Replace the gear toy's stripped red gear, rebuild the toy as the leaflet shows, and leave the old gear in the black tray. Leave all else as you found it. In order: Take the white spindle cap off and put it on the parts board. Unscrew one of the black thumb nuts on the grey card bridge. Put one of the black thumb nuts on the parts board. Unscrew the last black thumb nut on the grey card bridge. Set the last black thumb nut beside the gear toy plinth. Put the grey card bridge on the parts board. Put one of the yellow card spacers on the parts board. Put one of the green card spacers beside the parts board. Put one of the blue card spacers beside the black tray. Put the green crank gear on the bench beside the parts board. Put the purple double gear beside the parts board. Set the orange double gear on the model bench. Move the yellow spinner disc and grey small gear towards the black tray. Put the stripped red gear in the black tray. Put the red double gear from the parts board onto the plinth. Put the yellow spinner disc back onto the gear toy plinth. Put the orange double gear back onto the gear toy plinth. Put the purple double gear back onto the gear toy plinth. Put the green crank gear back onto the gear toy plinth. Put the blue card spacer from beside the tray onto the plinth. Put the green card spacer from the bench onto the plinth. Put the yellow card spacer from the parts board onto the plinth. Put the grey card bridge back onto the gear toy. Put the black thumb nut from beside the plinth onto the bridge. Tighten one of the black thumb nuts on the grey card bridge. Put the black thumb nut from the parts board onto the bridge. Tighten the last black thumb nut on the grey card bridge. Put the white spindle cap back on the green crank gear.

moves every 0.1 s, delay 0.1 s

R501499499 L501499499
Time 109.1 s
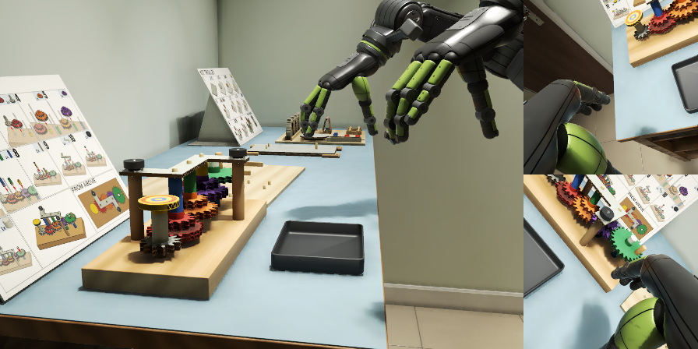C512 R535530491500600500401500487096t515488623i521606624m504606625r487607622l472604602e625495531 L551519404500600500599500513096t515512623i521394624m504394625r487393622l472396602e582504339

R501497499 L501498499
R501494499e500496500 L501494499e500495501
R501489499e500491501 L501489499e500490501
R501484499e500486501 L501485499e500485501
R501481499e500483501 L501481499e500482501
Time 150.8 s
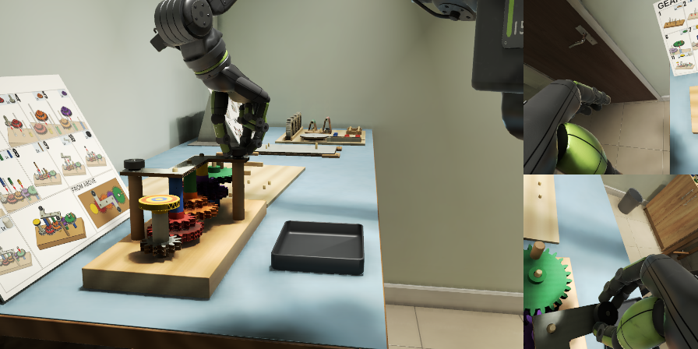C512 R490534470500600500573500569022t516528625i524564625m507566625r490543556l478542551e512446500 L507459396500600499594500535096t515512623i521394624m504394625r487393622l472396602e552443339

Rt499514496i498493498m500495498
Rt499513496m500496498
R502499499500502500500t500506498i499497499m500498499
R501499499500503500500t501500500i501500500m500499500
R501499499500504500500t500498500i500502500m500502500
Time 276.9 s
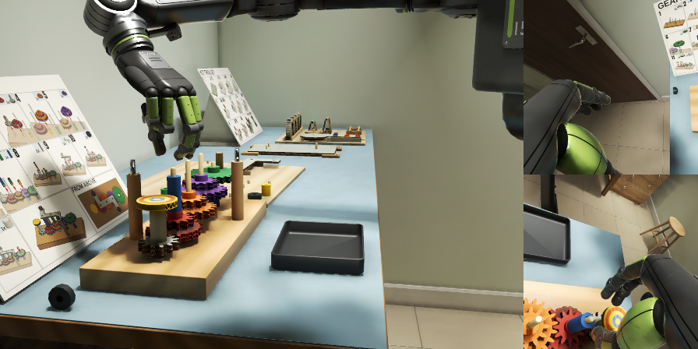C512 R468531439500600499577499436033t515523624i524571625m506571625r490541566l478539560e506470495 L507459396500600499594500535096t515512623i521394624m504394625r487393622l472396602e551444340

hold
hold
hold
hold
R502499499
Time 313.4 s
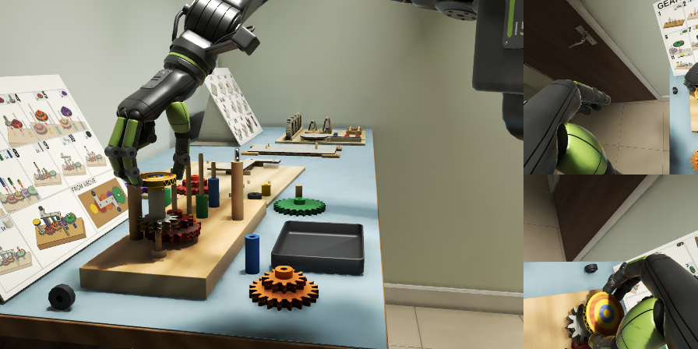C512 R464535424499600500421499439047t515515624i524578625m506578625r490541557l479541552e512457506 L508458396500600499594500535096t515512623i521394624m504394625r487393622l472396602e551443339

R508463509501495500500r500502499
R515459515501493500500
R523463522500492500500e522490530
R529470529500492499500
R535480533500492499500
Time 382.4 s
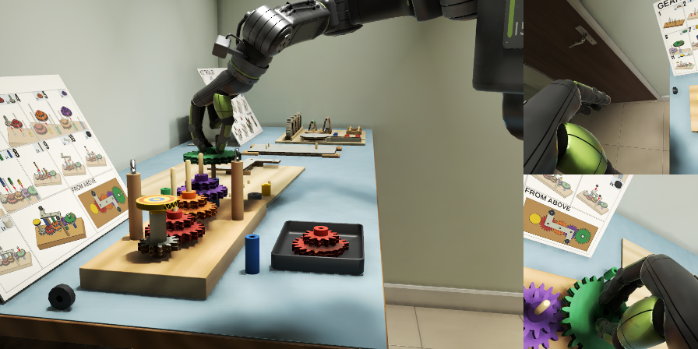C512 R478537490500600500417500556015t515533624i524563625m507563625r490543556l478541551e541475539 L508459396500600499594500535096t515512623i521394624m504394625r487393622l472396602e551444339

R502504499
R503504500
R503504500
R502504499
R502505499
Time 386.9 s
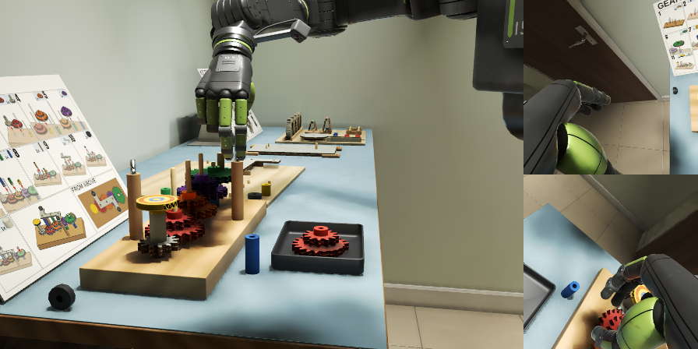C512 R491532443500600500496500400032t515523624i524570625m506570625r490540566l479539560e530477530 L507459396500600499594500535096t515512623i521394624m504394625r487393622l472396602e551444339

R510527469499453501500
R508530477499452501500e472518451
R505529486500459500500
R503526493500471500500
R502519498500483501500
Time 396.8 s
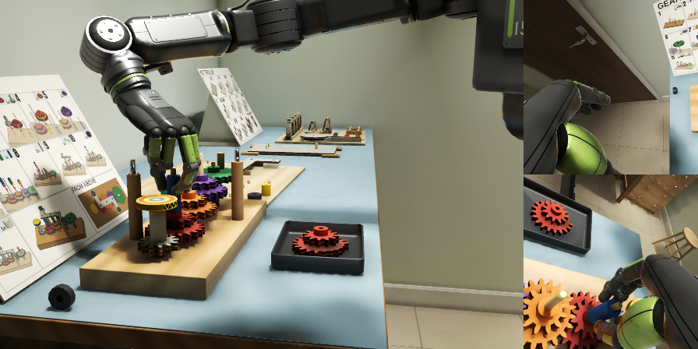C512 R467543441500600499583500444025t515527624i525568626m507567626r490542557l478541552e506484490 L507459396500600499594500535096t515512623i521394624m504394625r487393622l472396602e551444340

R502498499m500502500r500499504l501499506
Ri500499500r500499506
Rr500499505l501499504
Rr500499503
Rr500500502
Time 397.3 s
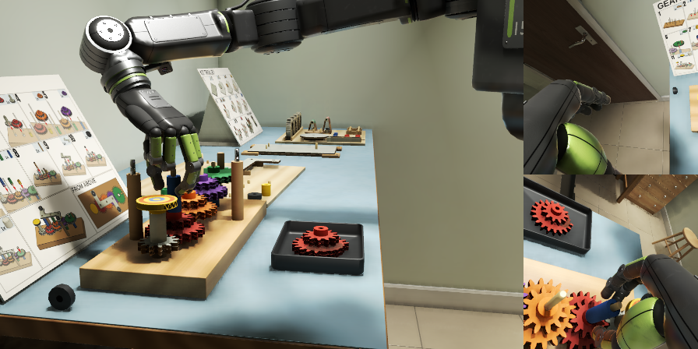C512 R467543441500600499583500444032t515524624i524571625m507571625r490540564l479539559e506484490 L508458396500600499594500535096t515512623i521394624m504394625r487393622l472396602e551444339

R502495499
R502487499
R502479500
R501471500500501500500
R501469503500509500500
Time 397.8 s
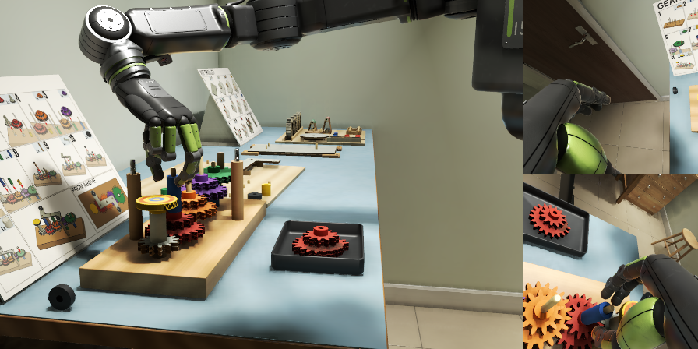C512 R467538441500600499583500444032t515524624i524570625m507571625r490540566l479539560e506482491 L507459396500600499594500535096t515512623i521394624m504394625r487393622l472396602e551444339

R500474511500527500500
R498484522500542500500e518493550
R495493536500547500500
R494500545499545500500
R492506548499541500500
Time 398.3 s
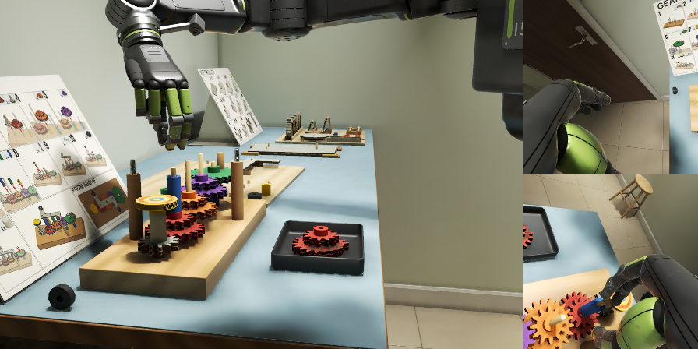C512 R466528450499600500542500409032t515524624i524570625m507571625r490540566l479539560e514478512 L508459396500600499594500535096t515512623i521394624m504394625r487393622l472396602e551444340

R491509547499537500500
R491511546500535500500
R491513546500533500500
R492516548500532500500
R492519550500532500500
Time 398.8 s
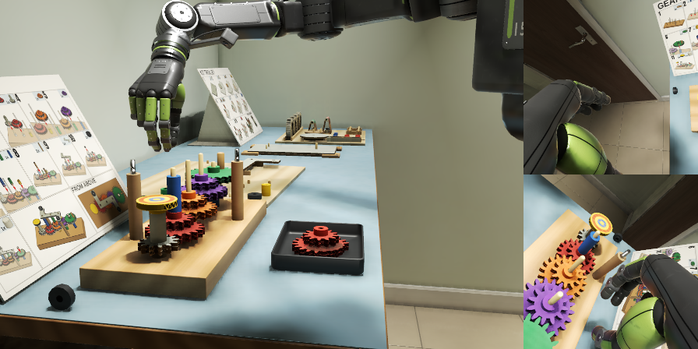C512 R460534477500600499472499404032t515524624i524570625m507571625r490540566l479539560e531477532 L508458396500600499594500535096t515512623i521394624m504394625r487393622l472396602e551444339

R492520547500532500500
R492519544500533500500
R492519544501536501500
R493518542501537501500
R496517533500536500500
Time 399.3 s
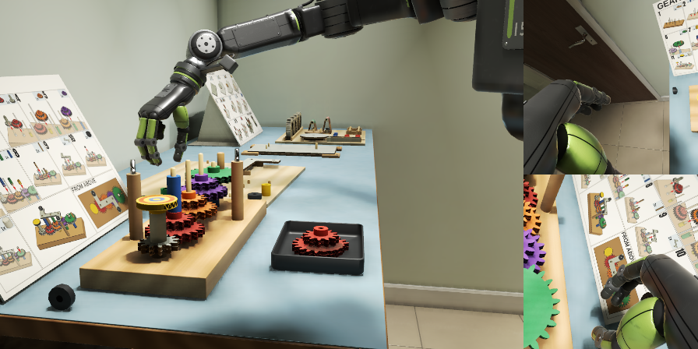C512 R454546506500600500416500446032t515524624i524570625m507571625r490540566l479539560e544475541 L507458396500600499594500535096t515512623i521394624m504394625r487393622l472396602e551444339

R497515526500534500500
R498515519501531500500
R499515510501528500500
R500511503501520500500e494501497
R501504500500509501500
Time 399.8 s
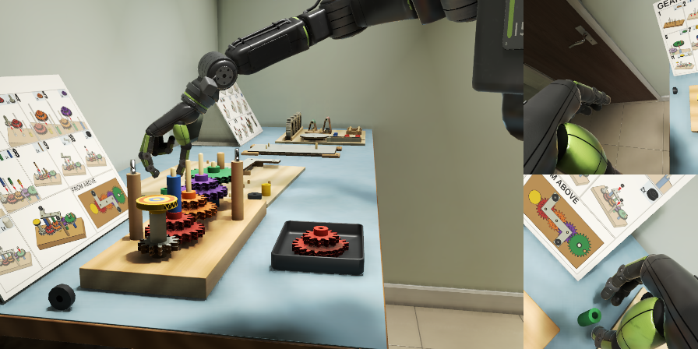C512 R452554517500600499400500497032t515524624i524570625m507571625r490540566l479539560e544475541 L508458396500600499594500535096t515512623i521394624m504394625r487393622l472396602e551444339

R501499499
hold
hold
R499508498
R497518497
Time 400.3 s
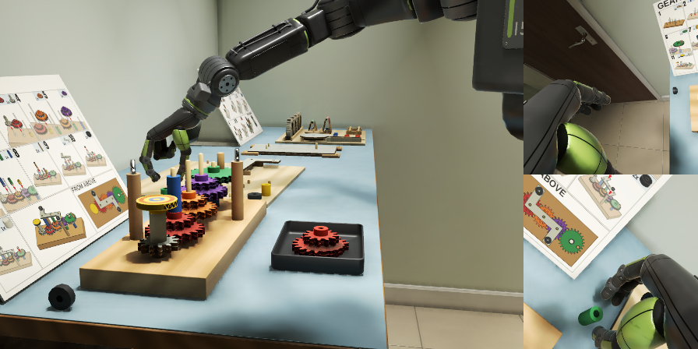C512 R452556518499600499400499505032t515524624i524570625m507571625r490540566l479539560e543475540 L508459396500600499594500535096t515512623i521394624m504394625r487393622l472396602e551444339

R498520498
R500516498
R502508499501501500500
R502501499
R502498499500500500500
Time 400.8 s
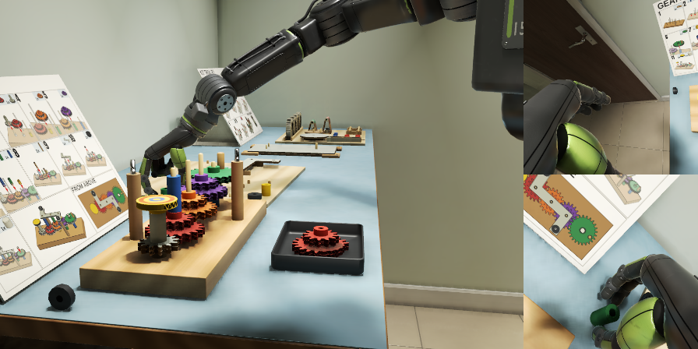C512 R451565517500600500400500506032t515524624i524570625m507571625r490540566l479539560e540479538 L507459396500600499594500535096t515512623i521394624m504394625r487393622l472396602e551444339

hold
hold
Rt500506500i500495500m500494500
Rt500511500i500489500m500488500
Rt500501500i500499500m500499499
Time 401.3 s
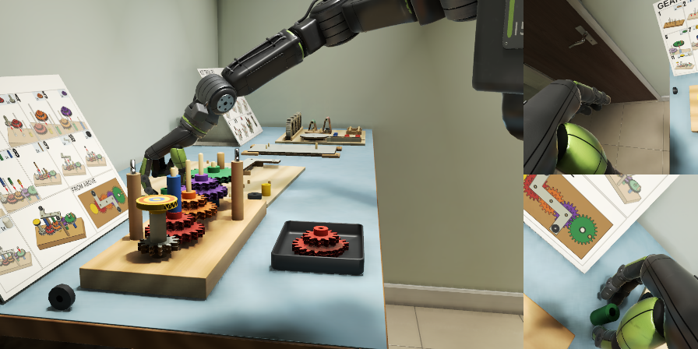C512 R451565517500600500400500506026t515527624i524567625m507567626r490540566l479539560e540479538 L507458396500600499594500535096t515512623i521394624m504394625r487393622l472396602e551444339

Rt500506498i499497499m500497498r500500499l500500499
Rt500501500i500499500m500498500l500501500
Rt500507499i499495500m500494500l500500499
Rt501510497i499494499m499493498r500500497l500500497
Rt501513496i499494498m499493497
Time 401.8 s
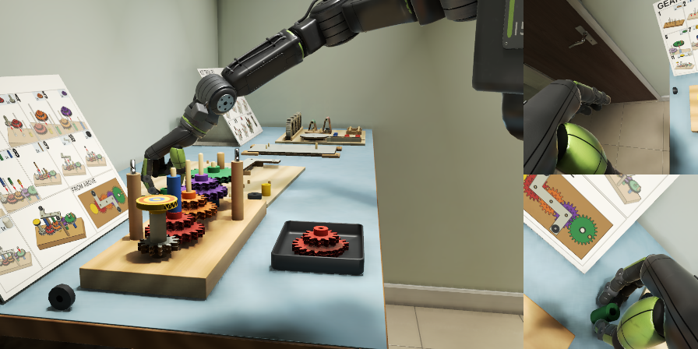C512 R451565517500600500400500506015t515532624i523561625m507562625r490540565l479539559e540479538 L508458396500600499594500535096t515512623i521394624m504394625r487393622l472396602e551444339

Rr500500497l501501497
Rt500508498i500497499m500494498r500500497l501501498
Rl501501498
Ri500498500r500500497l500500498
R501497499l500500498
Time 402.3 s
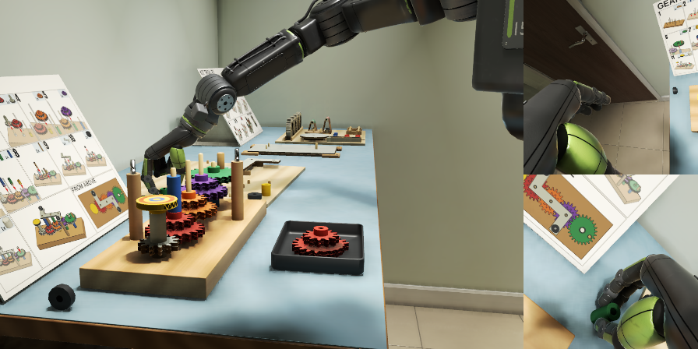C512 R451565517500600500400500506013t516533624i524560625m506562625r490540561l479540555e540479538 L508459396500600499594500535096t515512623i521394624m504394625r487393622l472396602e551444339

R501491500r500501497l500500498
R501483500
R503473495
R505466487r499501499l500501499
R509464477
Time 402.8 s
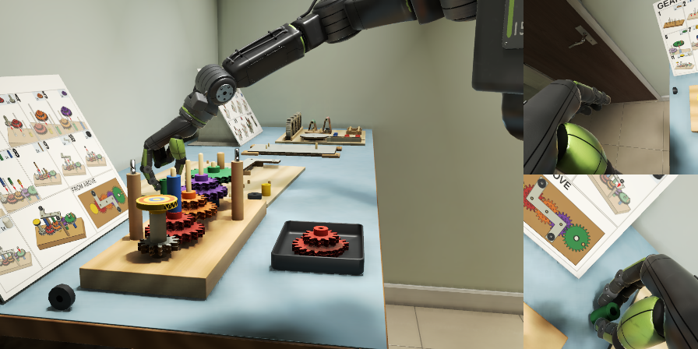C512 R452556516500600500400500506013t516533624i524560625m506562625r490541557l479540552e543475540 L507459396500600499594500535096t515512623i521394624m504394625r487393622l472396602e551444339

R511465468t500509497i499497499m500493497r500501499l500501499
R513467461r500502499
R515470457t500510497
R516472456500501500500t500511497i499496499m500492497
R518475455t500512496
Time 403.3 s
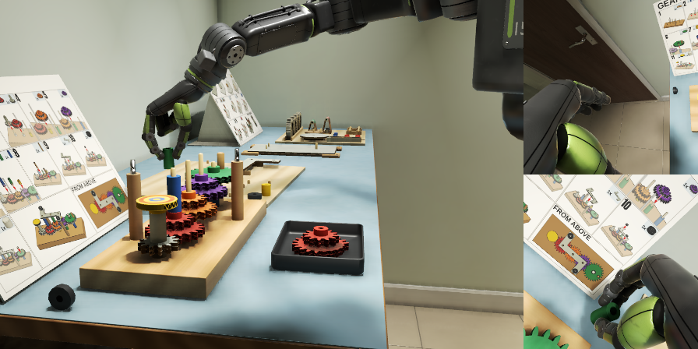C512 R458539496499600500400499506013t516533624i523560625m506562625r490543556l478542551e543473540 L508458396500600499594500535096t515512623i521394624m504394625r487393622l472396602e551444339

R518477453
R517478452e480499488
R517480453m499491496e478501484
R518482455e478501484
R519489458e477504480
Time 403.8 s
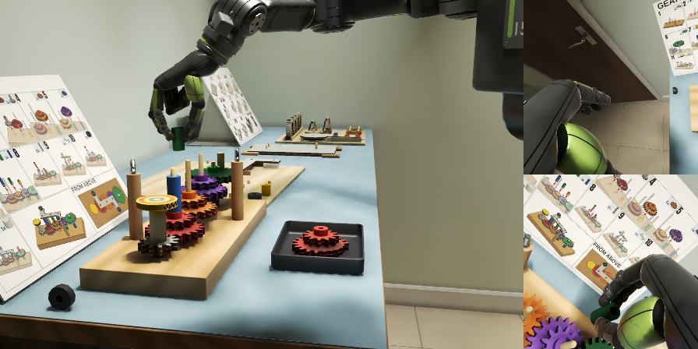C512 R467527471499600500400499507012t516533624i523560625m506562625r490543556l478542551e533474534 L508458396500600499594500535096t515512623i521394624m504394625r487393622l472396602e551444339

R516493462e478505480
R511503474
R505509487
R502507496t499509498i500497499m500492497
R501502499t499507498i500498499m500493497
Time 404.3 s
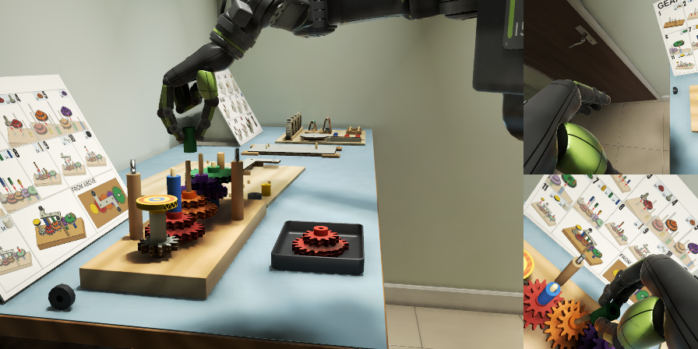C512 R472527457499600500400499507012t516533624i523560625m506561625r490543556l478542551e526476527 L507459396500600499594500535096t515512623i521394624m504394625r487393622l472396602e551444339

hold
Rm500494497
Ri500499500
R500500498
R498502497500501500500
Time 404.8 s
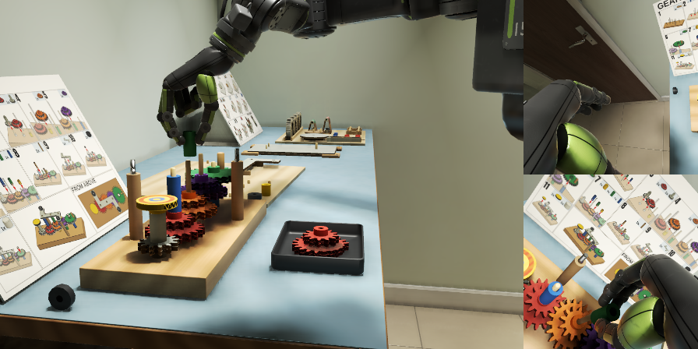C512 R472528457500600500400500507013t515533624i524560625m506561625r490543556l478542551e526476527 L508458396500600499594500535096t515512623i521394624m504394625r487393622l472396602e551444339

hold
hold
hold
hold
Rt500509497i499498499m500493497
Rt500510497
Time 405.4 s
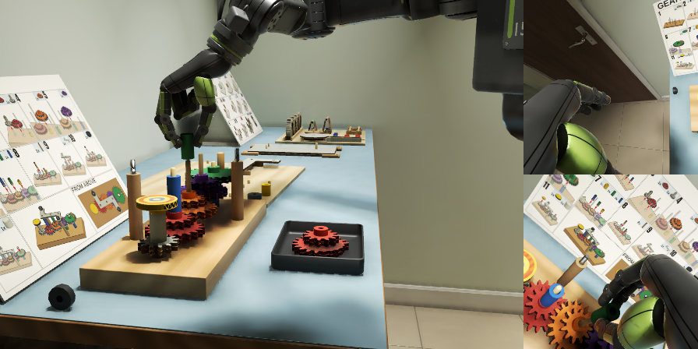C512 R471529456500600500400500507013t515533624i524560625m506561625r490543556l478542551e525477526 L508458396500600499594500535096t515512623i521394624m504394625r487393622l472396602e551444339

R501498499
R501499499
R501501499
R501502499
R502503499
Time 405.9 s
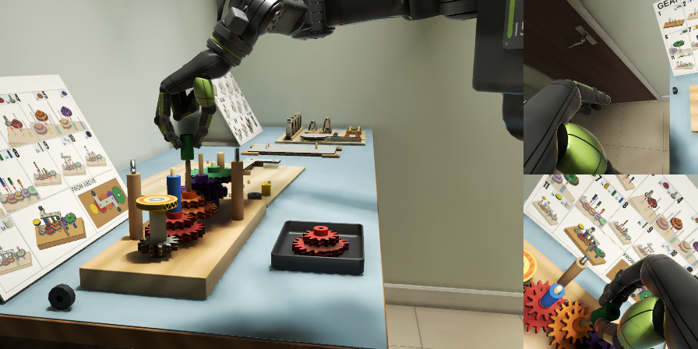C512 R471530456500600500400500507013t515533624i523560625m507561625r490543556l478542551e525477526 L508459396500600499594500535096t515512623i521394624m504394625r487393622l472396602e551444339

R502503500
R501503500
R501503499
R502503499
R502502499
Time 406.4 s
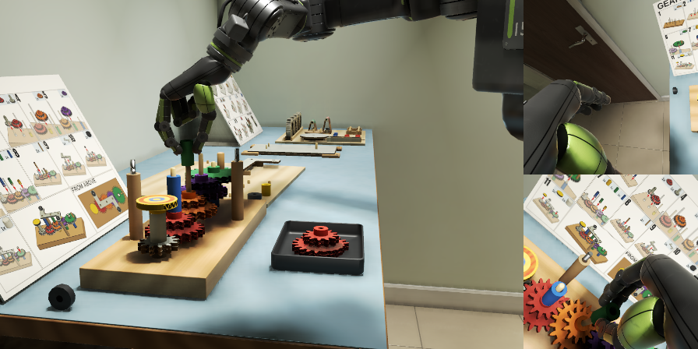C512 R471532456500600500400500508013t515533624i523560625m507561625r490543556l478542551e525478526 L508458396500600499594500535096t515512623i521394624m504394625r487393622l472396602e551444339

hold
hold
hold
R502505500
R502512499
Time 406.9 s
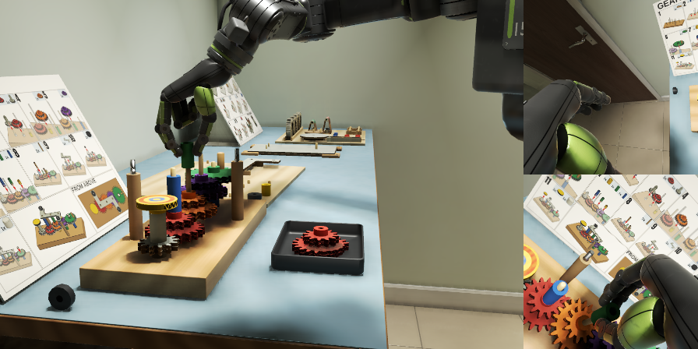C512 R471533456500600500400500507013t515533624i523560625m507561625r490543556l478542551e525478526 L508458396500600499594500535096t515512623i521394624m504394625r487393622l472396602e551444339

R502516499
R501516498
R501514498t501510497m499492496
R501510498
R501504498t502512496m499491496
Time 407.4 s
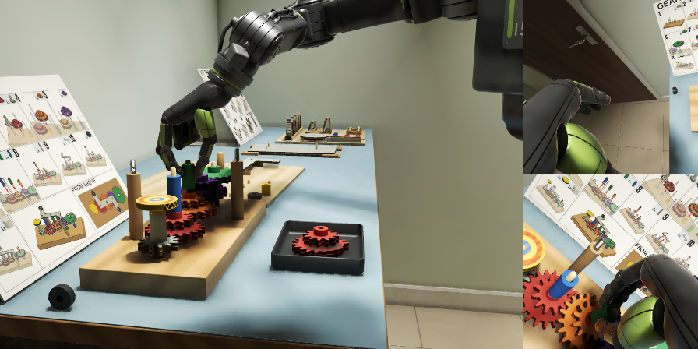C512 R471542456500600500400500508013t515533624i523560625m506561624r490543556l478542551e525481525 L508458396500600499594500535096t515512623i521394624m504394625r487393622l472396602e551444339

Ri500497499
hold
hold
Rt501506499i500499500m500495499
R502499499t499500500i500501500m500499500
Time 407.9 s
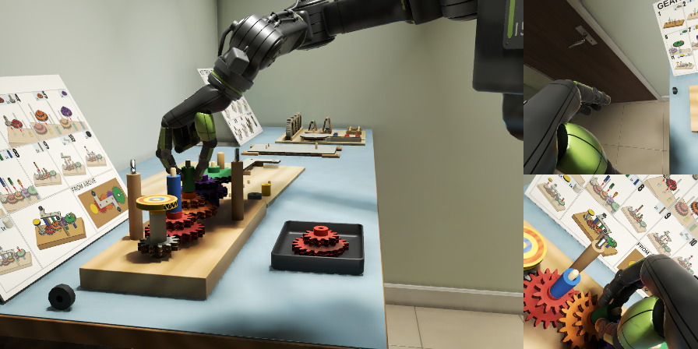C512 R471542456500600500400500508012t515533623i524559624m506561624r490543556l478542551e525482525 L508458396500600499594500535096t515512623i521394624m504394625r487393622l472396602e551444339

Rt500498500i500503500m500502500
Rt500496500i500505500m500504500
Rt501493500i500508501m500507500r500499502l500499501
R501499500t501493500i500507501m500507500r500500504l501497503
Rr500499504l501498505
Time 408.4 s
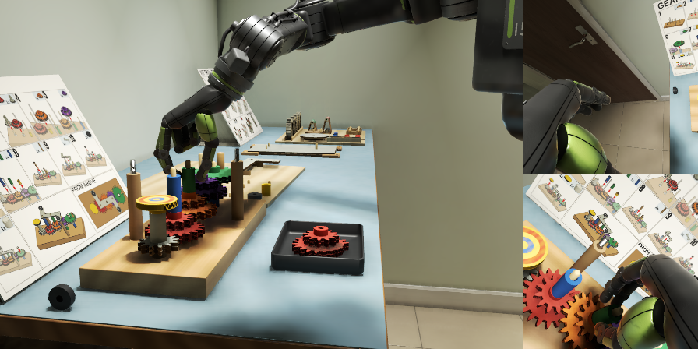C512 R471542455500600500400500507025t515527624i524567625m506568625r490543557l478541551e525482525 L507459396500600499594500535096t515512623i521394624m504394625r487393622l472396602e551444339

Ri500502500m501501500r500497504
Rr500497504l500500502
Ri500501500r500499504l500500502
R502494500r500501503
R502485500r500500502l500500502
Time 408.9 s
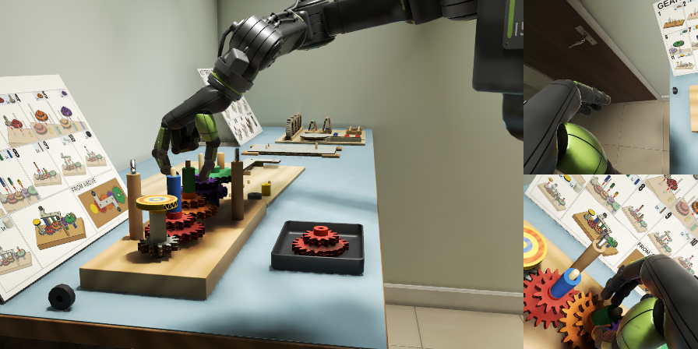C512 R471542456500600500400500508031t515524624i524570625m507570625r490540564l478539557e525481525 L507459396500600499594500535096t515512623i521394624m504394625r487393622l472396602e551444339

R501476500t500500501r500500502
R501469500l500500502
R504470509e506485508
R509476524500501500500l501500501e518485519
R515485537500503500500
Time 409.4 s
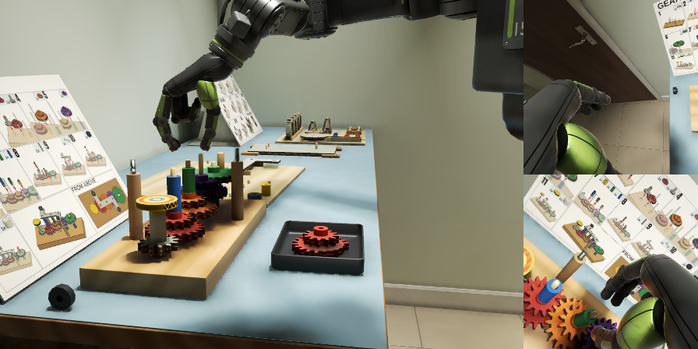C512 R472529459499600500400499508032t515523625i524570625m507570625r490540566l478539559e527477528 L507458396500600499594500535096t515512623i521394624m504394625r487393622l472396602e551444339

R518494544500503500500
R520501546500503500500
R520504546500504500500
R520507545500504500500
R520509544501503500500
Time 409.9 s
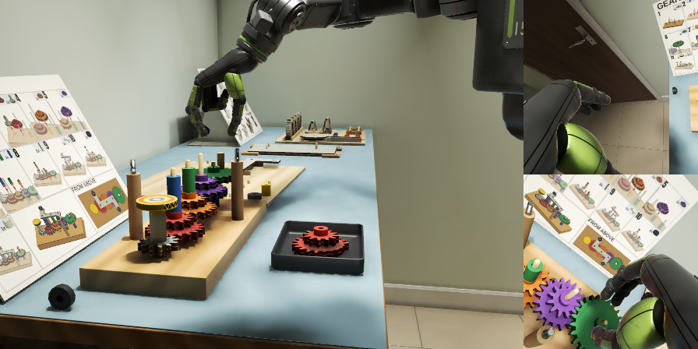C512 R483529486499600499401499515032t515524625i524570625m507570625r490540566l479539560e553469545 L508458396500600499594500535096t515512623i521394624m504394625r487393622l472396602e551444339

R521511543501503499500
R520512543500504500500
R520513544500503500500e541487507
R521514545500503500500e541488505
R520518544500503500500
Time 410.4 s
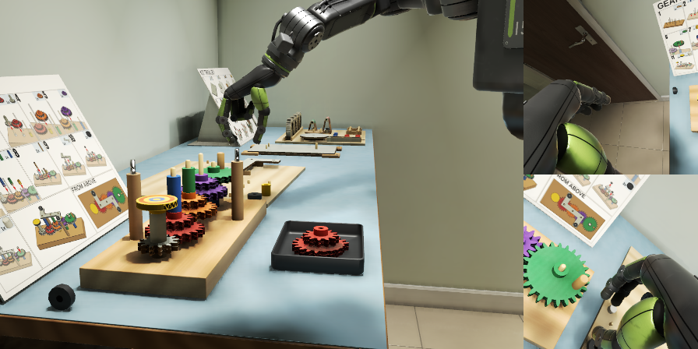C512 R493536508500600500402500520032t515524625i524570625m507570625r490540566l479539560e572463550 L508458396500600499594500535096t515512623i521394624m504394625r487393622l472396602e551444339

R519523542500503500500
R517527538500503500500
R516531532500503500500
R513531523
R507526512
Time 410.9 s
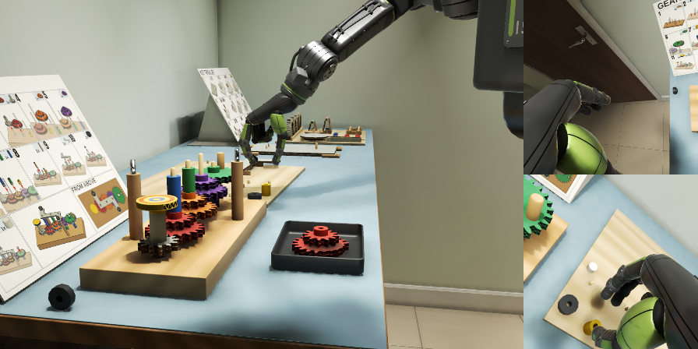C512 R502551529500600500403500525032t515524625i524570625m507570625r490540566l479539560e584459550 L508459396500600499594500535096t515512623i521394624m504394625r487393622l472396602e551444339

R503517504
R502507501
R501500499
hold
hold
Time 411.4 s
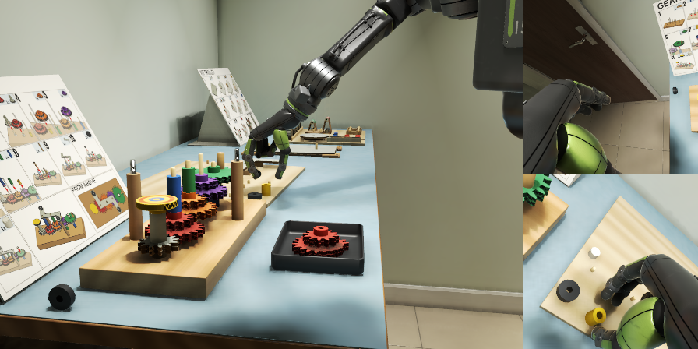C512 R503558531500600500403500525032t515524625i524570625m507570625r490540566l479539560e583462550 L508459396500600499594500535096t515512623i521394624m504394625r487393622l472396602e551444339

R499506502
R497514504
R497516503
R499514500
R501508499
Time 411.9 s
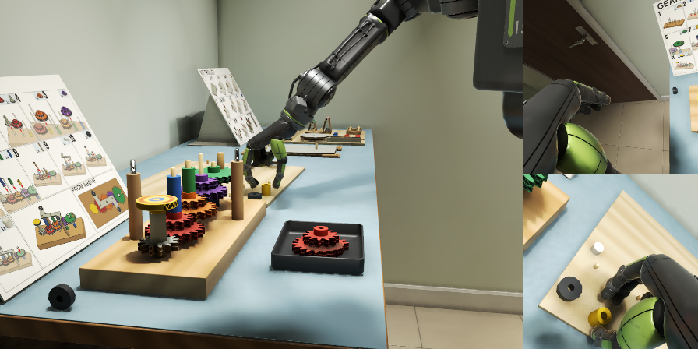C512 R501564532500600500403500525032t515524625i524570625m507570625r490540566l479539560e580465550 L507459396500600499594500535096t515512623i521394624m504394625r487393622l472396602e551444339

hold
R502498500
hold
hold
hold
R502499499t500511500i500489500m500489501
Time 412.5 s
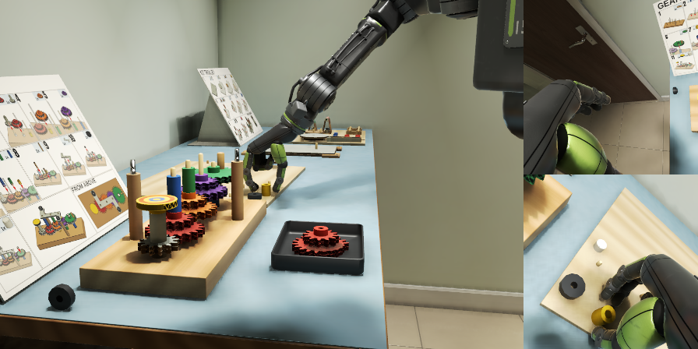C512 R502565532500600500403500525032t515524625i524570625m507570625r490540566l479539560e579466550 L508458396500600499594500535096t515512623i521394624m504394625r487393622l472396602e551444339

R503499498t500505499i500498500m500499500r500500499
Rt500505500i500496500m500497500r500499500
R502498500500501500500t500502499i500498499m500498499r499500500
Rt500508498i499494499m499493499r500500499l500500499
R501498499t500504500i500495500m500495500r500501500l500501500
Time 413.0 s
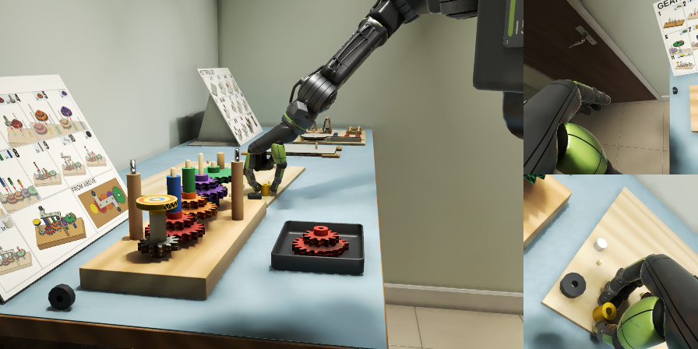C512 R502565532500600500404500526017t515531624i524563625m507563625r490540566l479539560e579466550 L508458396500600499594500535096t515512623i521394624m504394625r487393622l472396602e551444339

R501491499t500501500i500499500m499500500
R501481498t501507498i499497499m500499499r500500498l500500499
R500469493500501500500t502513496i499495498m500496498r500500497l500500497e514490500
R497461488501503500500m500495498r500500497
R492460478500504501500t501512497i499492498m500494498r500500497l501501498
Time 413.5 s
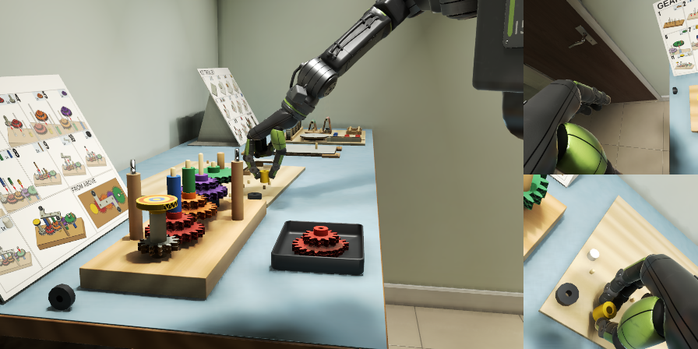C512 R501553530500600500404500528013t515534624i524562625m506561625r490540563l478540557e584462550 L508458396500600499594500535096t515512623i521394624m504394625r487393622l472396602e551444339

R488463468500504500500r500500497l501501498
R484466463500504500500r500500497l501501498
R482470460500504500500t501512496r500500497l500500498
R481475458500504500500
R481479456500504500500r500501497l500500498
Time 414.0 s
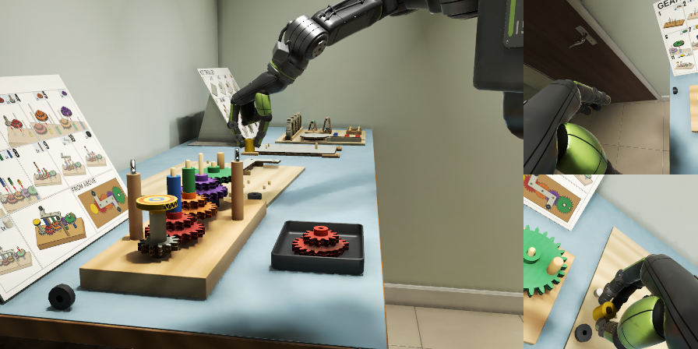C512 R492536510499600500407499536012t515534624i524562626m506561625r490540559l479541554e572464550 L507459396500600499594500535096t515512623i521394624m504394625r487393622l472396602e551444339

R480480455500504500500
R480481454500504500500
R480485453500504500500i499492497r500501499l500501498
R481489453500504500500
R481493455500505500500
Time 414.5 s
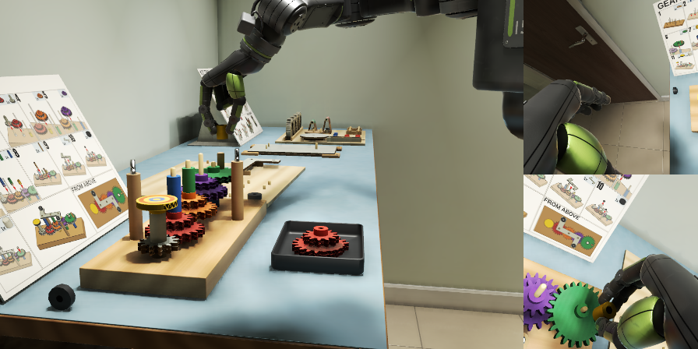C512 R480528485500600500410500543012t515534624i524561625m506561625r490542556l478542551e543472540 L507459396500600499594500535096t515512623i521394624m504394625r487393622l472396602e551444339

R483498461500505500500r499501499
R489505474500504500500
R495511487500503501500
R500509496
hold
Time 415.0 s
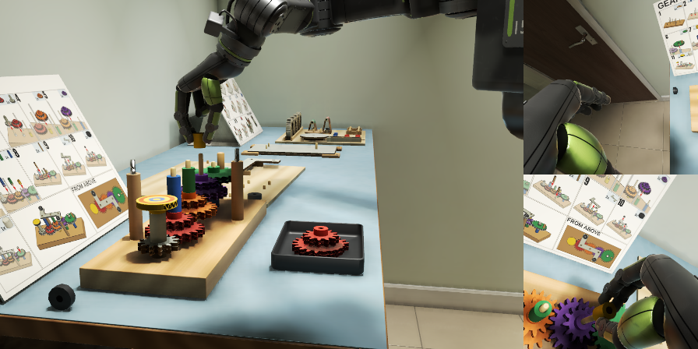C512 R474531473500600500413500549012t515534624i524561625m506561625r490543556l478542551e530475531 L507459396500600499594500535096t515512623i521394624m504394625r487393622l472396602e551444339

R501499500500500500500
hold
hold
hold
R502499498
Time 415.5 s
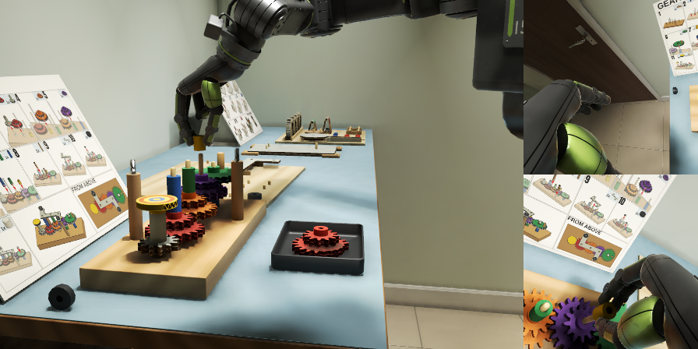C512 R474531473500600500413500549012t515534624i524561625m506561625r490543556l478542551e529476530 L507459396500600499594500535096t515512623i521394624m504394625r487393622l472396602e551444339

R503500498
R503502498
R502503499
R502504499
R501505499
